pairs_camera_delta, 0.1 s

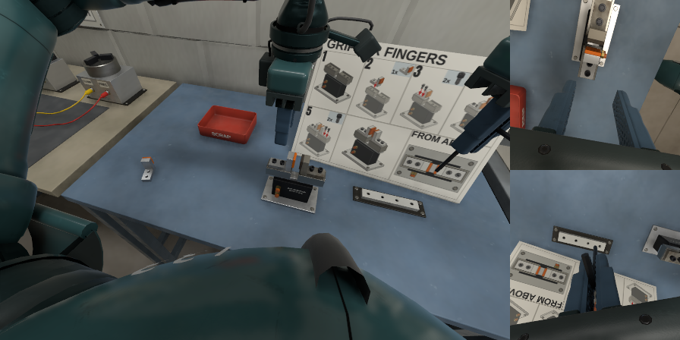R 286 -37 271, 0 64 77, -98 14 -12, 5. L 51 -72 354, -1 65 76, -29 73 -62, 42. Base. Head 17 50. Camera 1280, 0 -64 -76

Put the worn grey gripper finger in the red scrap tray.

R: position x=+43 y=+10 z=-18 rotation rx=+0.0 ry=+8.1 rz=+9.6 grip=-5 | L: position x=+38 y=+14 z=+5 rotation rx=+0.5 ry=+0.3 rz=-0.3 | base forward=+0 left=+0 turn_left=+0.0
